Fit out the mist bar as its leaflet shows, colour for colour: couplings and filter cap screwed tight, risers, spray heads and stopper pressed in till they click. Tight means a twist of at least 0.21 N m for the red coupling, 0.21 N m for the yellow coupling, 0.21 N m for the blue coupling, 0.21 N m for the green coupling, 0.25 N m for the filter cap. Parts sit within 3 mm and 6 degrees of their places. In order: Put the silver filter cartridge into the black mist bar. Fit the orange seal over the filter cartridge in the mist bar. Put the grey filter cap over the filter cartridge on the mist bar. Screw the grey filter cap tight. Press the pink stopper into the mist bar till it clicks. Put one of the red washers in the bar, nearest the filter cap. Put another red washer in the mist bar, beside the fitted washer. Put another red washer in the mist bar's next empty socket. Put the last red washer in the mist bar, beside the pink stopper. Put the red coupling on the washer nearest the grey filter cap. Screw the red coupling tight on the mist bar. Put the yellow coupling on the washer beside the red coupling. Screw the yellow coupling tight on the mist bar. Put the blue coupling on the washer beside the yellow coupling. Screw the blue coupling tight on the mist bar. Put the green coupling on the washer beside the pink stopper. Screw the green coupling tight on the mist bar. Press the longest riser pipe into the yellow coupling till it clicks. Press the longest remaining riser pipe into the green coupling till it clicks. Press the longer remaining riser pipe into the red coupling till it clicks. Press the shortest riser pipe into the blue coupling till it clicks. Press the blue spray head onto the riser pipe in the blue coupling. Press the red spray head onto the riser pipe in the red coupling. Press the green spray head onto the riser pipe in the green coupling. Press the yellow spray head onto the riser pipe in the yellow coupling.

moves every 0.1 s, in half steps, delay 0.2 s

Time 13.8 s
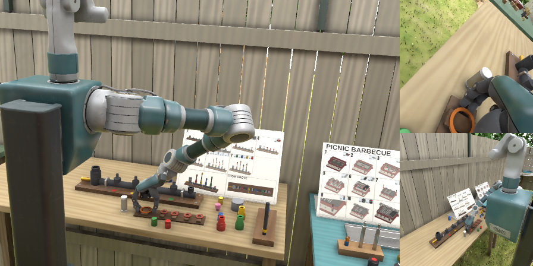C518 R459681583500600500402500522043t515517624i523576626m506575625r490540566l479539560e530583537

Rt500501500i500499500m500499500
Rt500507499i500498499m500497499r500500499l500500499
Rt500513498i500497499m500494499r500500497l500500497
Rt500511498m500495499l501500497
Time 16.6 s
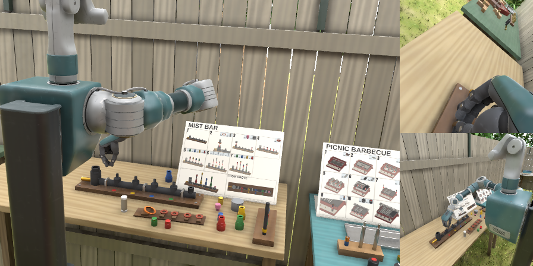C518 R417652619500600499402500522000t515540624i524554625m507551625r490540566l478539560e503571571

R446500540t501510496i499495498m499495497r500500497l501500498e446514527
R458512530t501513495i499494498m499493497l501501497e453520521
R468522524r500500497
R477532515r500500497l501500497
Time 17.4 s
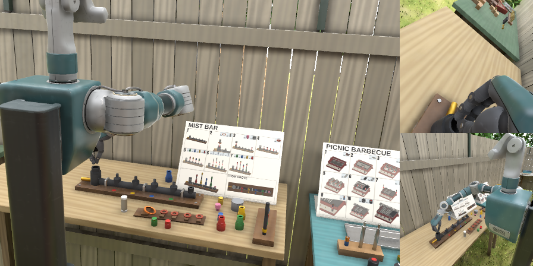C518 R401657632500600500402500522000t515543623i524551625m506549625r491540561l479539555e484578581

Rr499501497l500501498
Rl500501498
hold
Rr500501499l500501499
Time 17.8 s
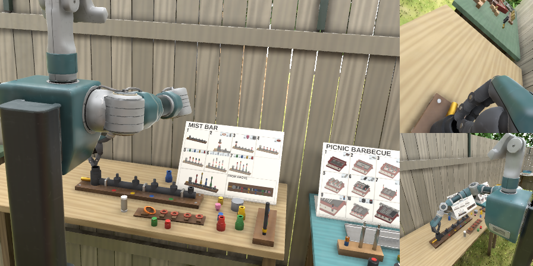C518 R400659633500600500402500522000t516543623i524551625m506549625r490540558l479540553e482580581

R500496496t501507497i499498498m500498498r500501500
R504490493t500494500i501509500m500510500r500500502l500500502
R510482485t499479501i502519501m501523501r500499506l500499503
R516474477t499474501i500523501m501524501l501498507
R524474465m500518501e539470486
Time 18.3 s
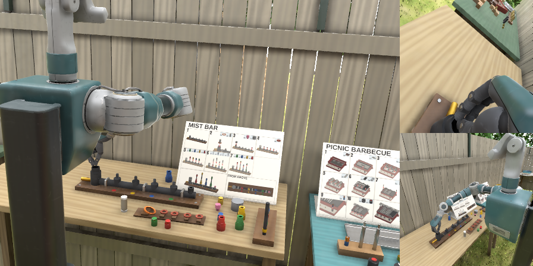C518 R400658632500600500402500522000t516543623i524553625m507551624r490541557l478541552e483579581

R535482453i498509500m499508500r500500502e548470480
R544494439r500500502l500500502e556476472
R549504433r500500502
R551508429r500500502
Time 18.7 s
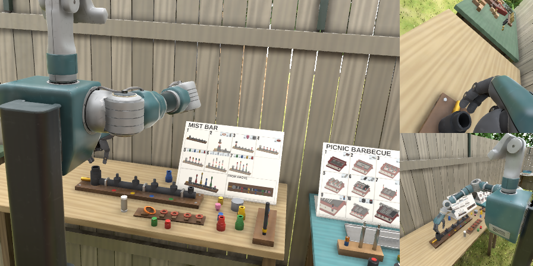C518 R406653626500600501402500522042t515518624i524575626m507575626r490540563l479539558e491573578

R551510429r500500502e556486463
R551510429e554484460
R551510429e553486457
R552510428e553490453
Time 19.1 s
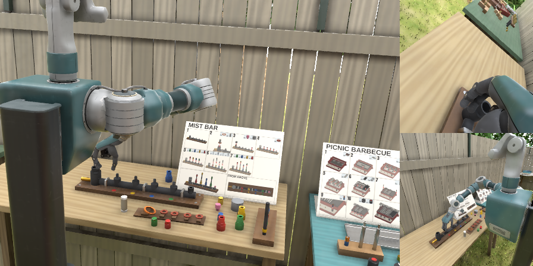C518 R417655612500600500403500522044t515517624i523576626m506576625r490540565l479539560e503569571

R554510429e552492450
R550512431e556506443
R546514436e556522438
R538526447
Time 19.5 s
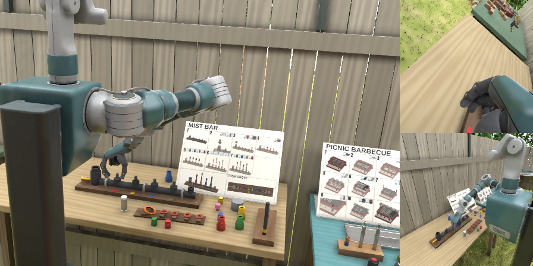C518 R428657598500600501402500522044t515517624i523576626m506576625r490540566l479539560e514566561

R524532465
R512544481e512542481
R504546493e506548487
R501544498
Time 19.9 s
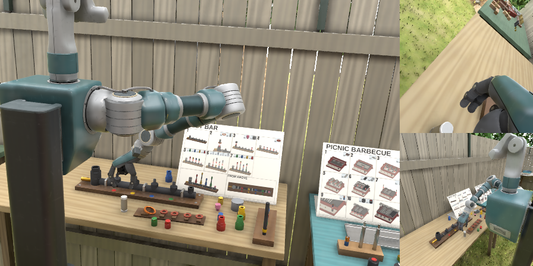C518 R437662587500600500402500522044t515517624i523576626m506576625r490540566l479539560e522571552

R498536499
R496526498
R497518496
R496510498
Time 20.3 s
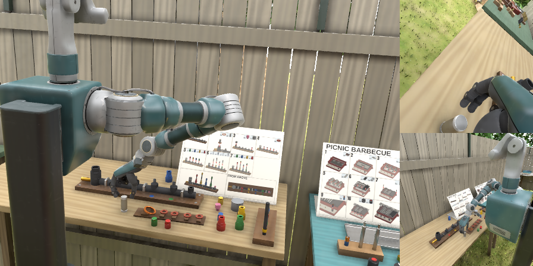C518 R438670586500600500402500522044t515517624i523576626m506576625r490540566l479539560e522578551

R496504498
hold
hold
Rt500505500i500494500m500495500
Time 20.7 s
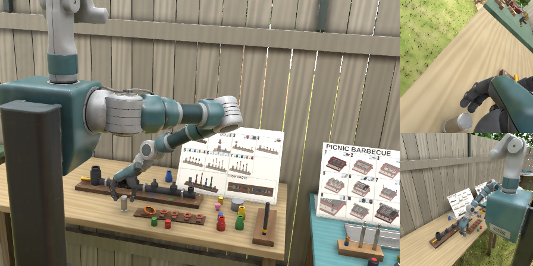C518 R438673586500600500402500522044t515517624i523576626m506576625r490540566l479539560e522580551

hold
Ri500494500m500495500
Rt500504500i500494500m500495500
Rt500503500i500494500m500495500
Rt500504500i500494500m500495500
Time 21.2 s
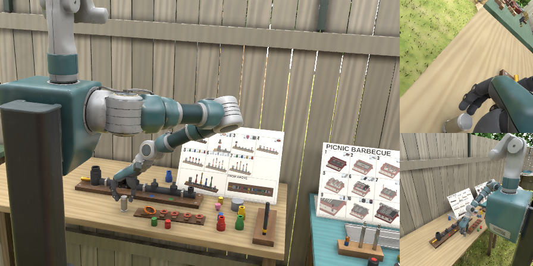C518 R438673586500600500402500522034t515521624i523570626m506571625r490540566l479539560e522580551

Rt500504500i500494500m500494500
Rt500504500i500494500m500495500
Rt500504500i500493500m500494500
Rt500504500i500493499m500494499
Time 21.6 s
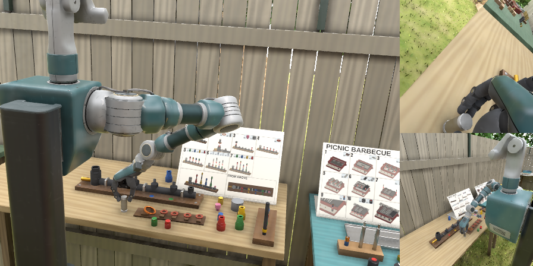C518 R438673586500600500402500522022t515526624i523562626m506564626r490540566l479539560e522580551

Rt500499500m500494499
Rt500504499i500497499m500499499
Rt501510498i499497499m500498499r500500498l500500498
Rt502516496i499496498m500497498r500500497
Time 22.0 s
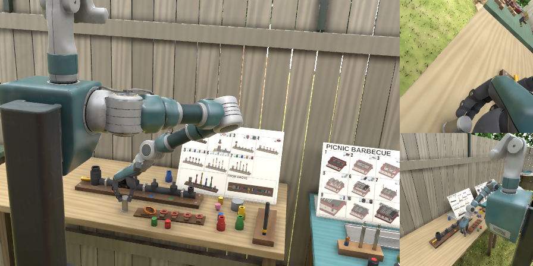C518 R438673586500600500402500522017t515525625i524557626m506559625r490540566l479539560e522580551

Ri499494498m500495498l501500497
Rt501514496i499492497m500493497r500500497
Rt501513497r500500497l501501498
Rl500500498
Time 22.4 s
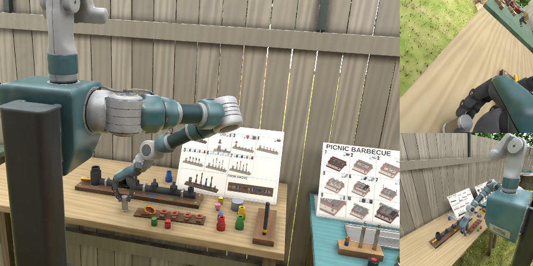C518 R438673586500600500402500522015t515529624i524558626m506561625r490540563l479539557e522580551

Rr500500497l500500498
R498496499
R496488498r500501497l500501498
R496474498
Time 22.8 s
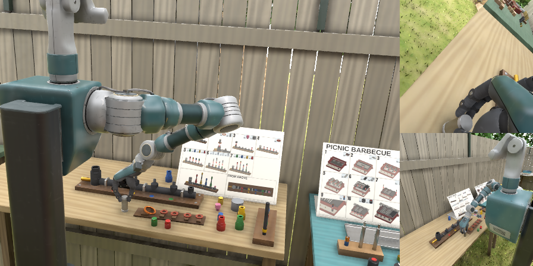C518 R438673586500600500402500522015t515529624i525557625m507560625r490540560l479540555e522580551

R496460498
R496444498t502513496r500501498l500501498
R496432498e511462488
R495424502e511458488
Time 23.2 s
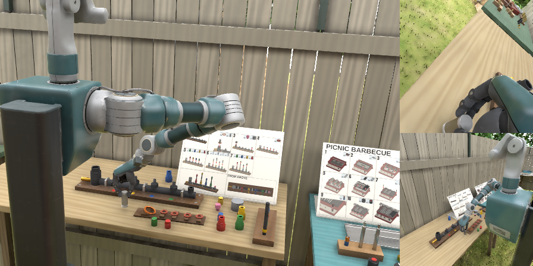C518 R438667586500600500402500522015t515529624i525557625m507560625r490541558l479541553e523578550

R489424508r499501499
R477436520
R463454537
R452470556e463486551
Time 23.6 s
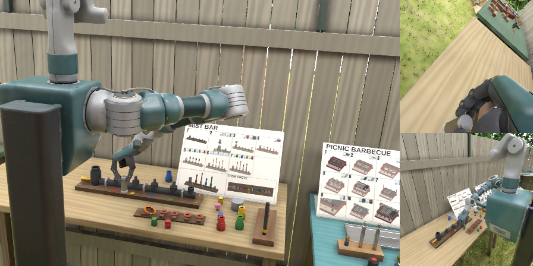C518 R437652588500600500403500522015t515529624i525557625m507560625r490542556l478541551e525570548

R444482566e452492561
R443486570e448502559
R443486570e448508554
R443486568e444508553
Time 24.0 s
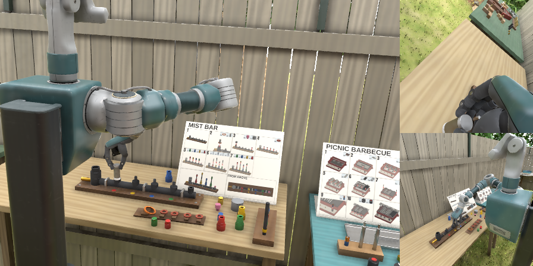C518 R427646600500600500402500522015t515529624i525557625m507560625r490542556l478541551e517566558

R442488567e444508548
R443490565e441512546
R444490566e444516541
R448488563e444514537
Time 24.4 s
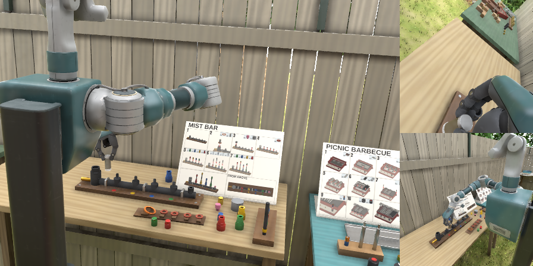C518 R415644614500600500402501522015t515529624i525557625m507560625r490542556l478541551e506567569

R452494554e446514531
R460498545
R467510535
R474518525
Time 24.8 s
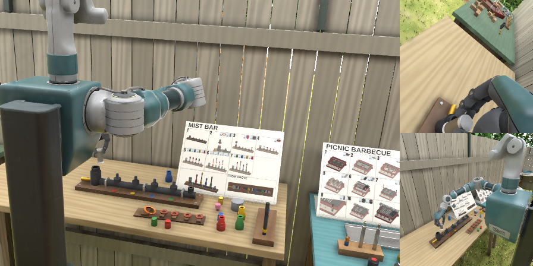C518 R405642627500600499402500522015t515529624i525557625m507560625r490542556l478541551e493570577

R478522516
R481520511
R486516506
R492508503t503513497r500501499
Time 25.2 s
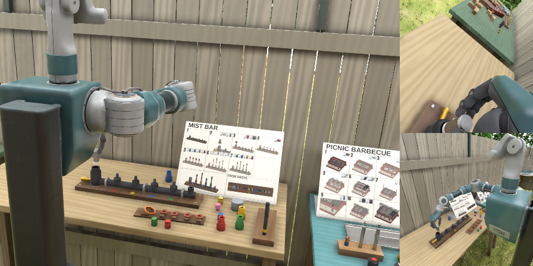C518 R401646632500600500402500522015t515529624i525557625m507560625r490542556l478541551e486574580

hold
hold
hold
hold
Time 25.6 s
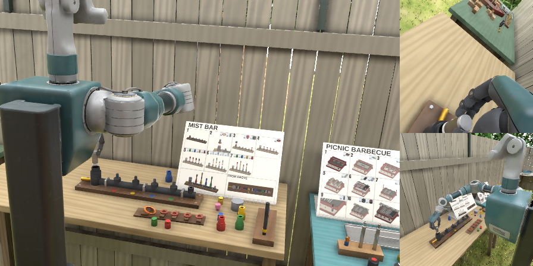C518 R399647633500600500402500522015t516529624i525557625m507560625r490543556l478541551e484576581

R498502499502500501500
R498504499
R499508497502500501500
R499510497502500501500
R499508497502500501500
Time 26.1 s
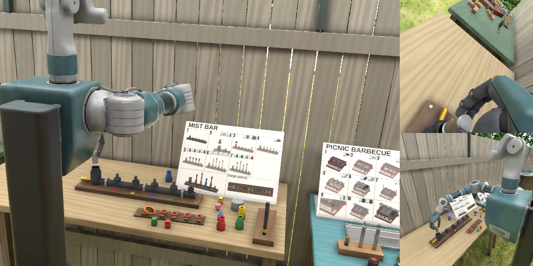C518 R399648633500600501402500522015t517529624i525557625m507560625r490543556l478541551e485576581

R499504497502500501500t501514496
R499502497
hold
hold
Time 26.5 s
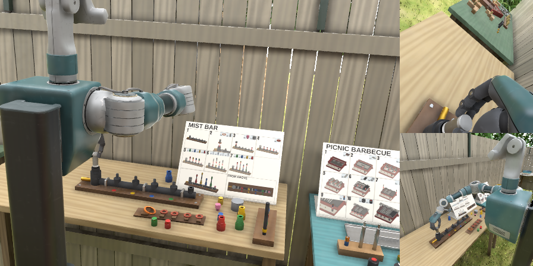C518 R400649633499600502402498522015t517529624i525557625m507560625r490543556l478541551e485578580

hold
R496500498
R496504498
R496508498
R498510499
R498512499
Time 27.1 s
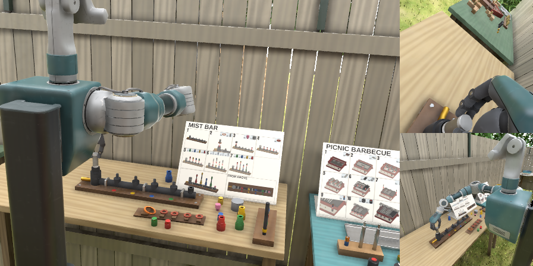C518 R400650633499600502402498522014t516529624i525557625m507560625r490543556l478541551e485578580

R496514498
R497516496e496508500
R497516496e496508500
R498514499e496510500
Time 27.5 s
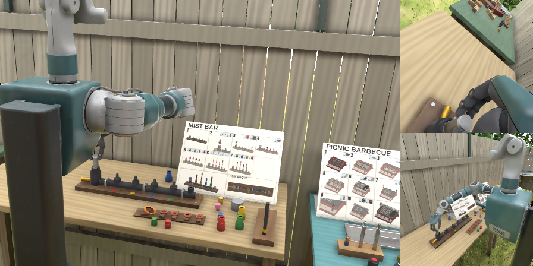C518 R400653633499600502402498522014t516529624i525557625m507560625r490543556l478541551e485580580

R498516499e496514500
R498516499e496512498
R497516496e496512498
R497514496e496512498
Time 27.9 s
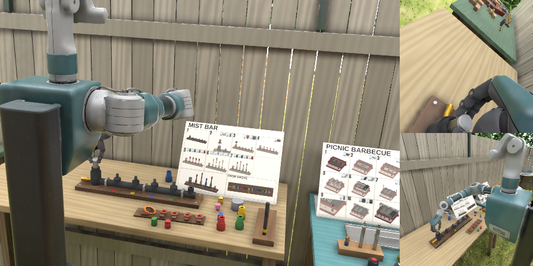C518 R400656633499600502402498522014t516529624i525557625m507560625r490543556l478541551e484581580

R496512498t500514496e496512500
R498508499e497508501
Re498506499
R496500498
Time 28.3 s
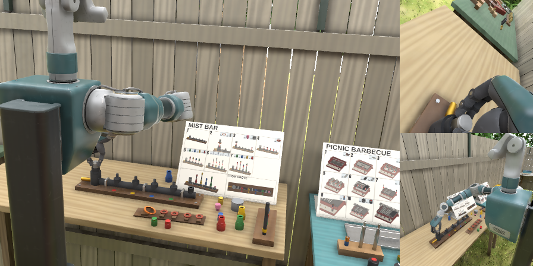C518 R400659633499600502402498522014t516529624i525557625m507560625r490543556l478541551e483583580

R496500498
hold
hold
Rt501510497i498495498m499495498
